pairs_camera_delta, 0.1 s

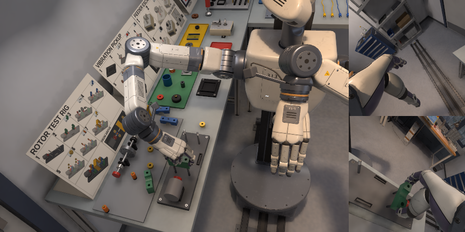R 15 153 998, 15 69 71, 94 12 -32, 72, tips 15 3 124, 24 89 125, 6 90 125, -10 43 56, -22 41 51. L 257 85 697, 16 67 73, 30 -73 61, 96, tips 15 12 123, 21 -106 124, 4 -106 125, -13 -107 122, -28 -104 102. Base. Camera 948, -16 -67 -73

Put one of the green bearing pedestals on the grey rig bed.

R: position x=+1 y=+4 z=+4 grip=-15 thumb thumb_x=+2 thumb_y=+37 thumb_z=-5 index index_x=-1 index_y=-19 index_z=-1 middle middle_x=+0 middle_y=-19 middle_z=-3 ring ring_x=+0 ring_y=-1 ring_z=+0 little little_x=+0 little_y=+0 little_z=+0 | L: position x=+0 y=+0 z=+0
